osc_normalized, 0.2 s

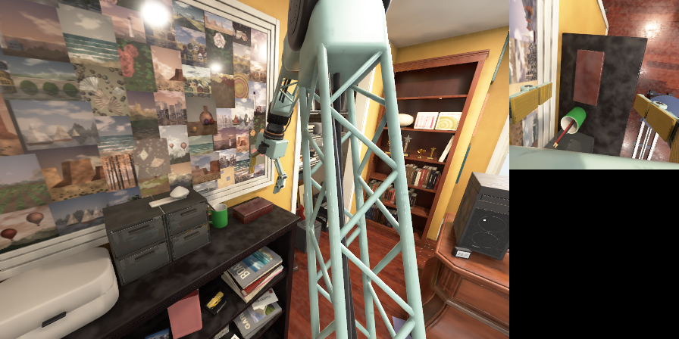R 669 -432 211, 26 0 -96, -96 0 -26, 176. Camera 51 149 545, 72 -62 -30, -65 -76 0

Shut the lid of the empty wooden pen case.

done
